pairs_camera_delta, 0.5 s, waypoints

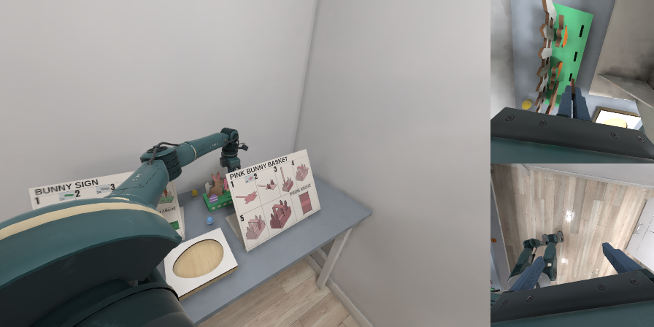R 458 234 -59, 0 87 50, 75 33 -57, 110. L -65 69 769, 0 87 49, 47 44 -77, 5. Base. Head 41 30. Camera 591, 0 -87 -50

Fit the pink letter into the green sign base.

R: position x=+0 y=+0 z=+0 | L: position x=+2 y=+23 z=+16 rotation rx=+0.3 ry=+0.2 rz=+0.1 grip=-5 | base forward=+0 left=+0 turn_left=+0.0 | head pan=-0.1 tilt=+0.0
